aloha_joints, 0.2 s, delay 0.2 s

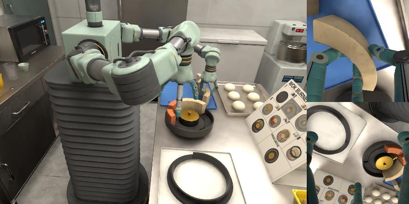R joints 109 54 -90 124 -112 118 121, 388 -242 281, 0 0 -100, 0 100 0, 142, tips 0 -82 147, 71 41 147, -71 41 147. L joints 83 33 -98 72 -120 92 13, 594 240 58, 0 0 -100, 100 1 0, 34, tips 0 30 147, 19 -13 147, -18 -12 147. Torso joints 376. Base. Camera 334 -914 688, -5 85 -53, 100 7 3
[1.454, 0.572, -1.706, 1.251, -2.088, 1.609, 0.224, 0.24, 0.000, 0.030, 0.147, 0.019, -0.013, 0.147, -0.018, -0.012, 0.147, 1.911, 0.938, -1.579, 2.161, -1.954, 2.066, 2.114, 1.00, 0.000, -0.082, 0.147, 0.071, 0.041, 0.147, -0.071, 0.041, 0.147, 0.376, 0.000, 0.000, 0.000]

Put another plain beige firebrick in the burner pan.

[1.456, 0.563, -1.706, 1.232, -2.085, 1.610, 0.213, 0.02, 0.000, 0.000, 0.133, -0.008, 0.005, 0.128, 0.009, 0.005, 0.128, 1.911, 0.938, -1.579, 2.162, -1.954, 2.067, 2.115, 1.00, 0.000, -0.082, 0.147, 0.071, 0.041, 0.147, -0.071, 0.041, 0.147, 0.376, 0.000, 0.000, 0.000]
